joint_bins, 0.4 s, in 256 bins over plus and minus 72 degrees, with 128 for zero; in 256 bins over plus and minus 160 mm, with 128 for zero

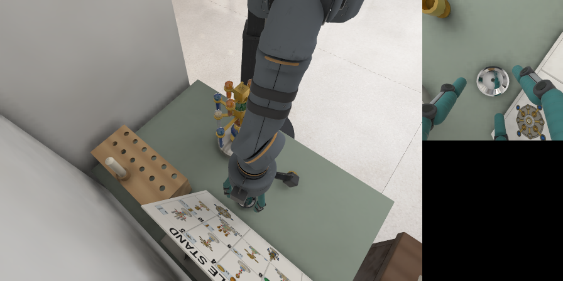R joints -28 42 68 90 -7 26 28, 585 -23 54, 0 0 -100, 74 68 0, 80. Torso joints 880. Base. Camera 792 -32 706, -48 -17 -86, -21 97 -7

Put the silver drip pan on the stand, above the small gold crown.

129 127 135 124 129 125 129 160 128 128 128 128
